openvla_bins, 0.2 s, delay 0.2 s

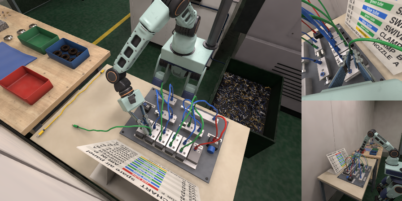R -15 130 779, 47 86 22, -76 51 -41, 11. Base. Camera 1651, 4 -57 -82

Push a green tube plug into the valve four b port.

128 124 122 128 128 128 0 128 128 128
